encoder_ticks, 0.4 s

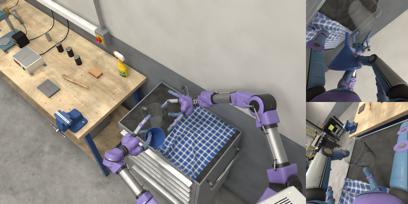R joints -51 143 80 -97 -45 65, 796 -413 149, 75 50 -44, -37 -24 -90, 70, tips 0 -45 179, 144 0 159, 0 44 179, -147 0 157. L joints 71 -14 33 -149 105 -12, 759 -174 242, -7 -94 -33, 100 -4 -9, 0, tips 0 8 178, 115 0 177, 0 -8 178, -116 0 176. Camera 166 390 1640, 40 -43 -81, -80 -60 -7
1463,3672,2954,940,1540,2787,70,0,-45,179,144,0,159,0,44,179,-147,0,157,2851,1885,2419,357,3243,1911,0,0,8,178,115,0,177,0,-8,178,-116,0,176

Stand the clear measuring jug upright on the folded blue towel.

1445,3679,2944,960,1532,2778,70,0,-45,179,146,0,157,-1,44,179,-146,0,157,2851,1885,2418,357,3243,1911,0,0,-3,170,115,0,177,0,13,164,-116,0,177
